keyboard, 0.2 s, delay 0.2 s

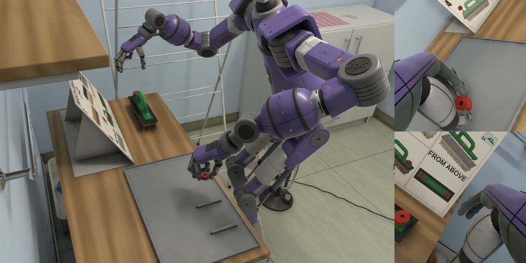R -245 657 1373, -6 100 -6, -88 -8 -48, 86, tips 15 -4 124, 24 95 126, 6 99 125, -10 40 66. L 54 717 794, 0 100 0, 99 0 -11, 19, tips 16 -30 124, 24 -64 125, 6 -63 125, -10 -43 56. Base. Camera 791, 2 58 82, 100 -4 0

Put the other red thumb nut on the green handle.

R> d8 f3 s22 k1 q7 l2 x36 thumb 0 9 0 index 0 -7 0 middle 0 -7 0 L> a31 r5 w34 q6 x15
